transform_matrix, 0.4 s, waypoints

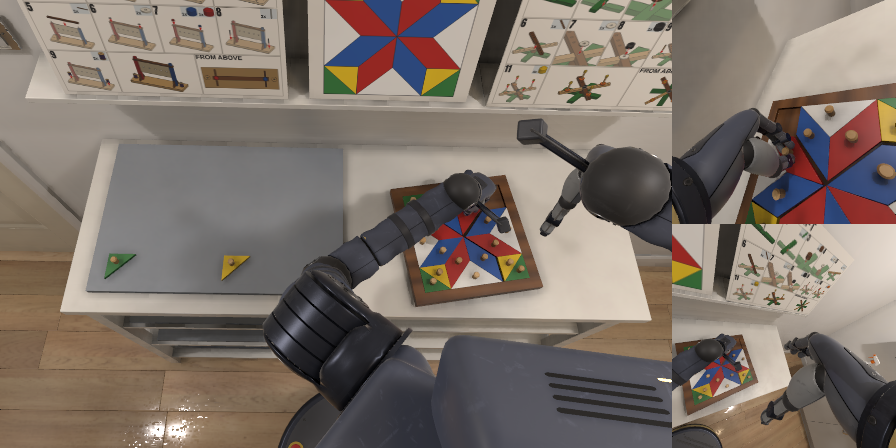R 433 86 465, 0 0 -100, 100 0 0, 96, tips 15 -12 123, 21 106 124, 4 106 125, -13 107 122, -28 104 102. L 588 209 37, 0 0 -100, -100 7 0, 6, tips 15 -34 125, 24 -54 126, 7 -56 126, -10 -41 63, -22 -39 57. Base. Camera -24 141 1057, 33 25 -91, 65 -76 3
right matrix: 0.000 1.000 0.000 0.433 1.000 0.000 0.000 0.086 0.000 0.000 -1.000 0.465; gripper: 0.096; thumb: 0.015 -0.012 0.123; index: 0.021 0.106 0.124; middle: 0.004 0.106 0.125; ring: -0.013 0.107 0.122; little: -0.028 0.104 0.102
left matrix: -0.070 -0.998 0.001 0.588 -0.998 0.070 -0.002 0.209 0.002 -0.001 -1.000 0.037; gripper: 0.006; thumb: 0.015 -0.034 0.125; index: 0.024 -0.054 0.126; middle: 0.007 -0.056 0.126; ring: -0.010 -0.041 0.063; little: -0.022 -0.039 0.057
base: 0.000 0.000 0.000

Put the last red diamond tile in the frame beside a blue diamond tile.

left matrix: -0.070 -0.998 0.001 0.587 -0.998 0.070 -0.002 0.210 0.002 -0.001 -1.000 0.037; gripper: 0.000; thumb: 0.015 -0.036 0.124; index: 0.023 -0.052 0.125; middle: 0.007 -0.054 0.125; little: -0.021 -0.039 0.057
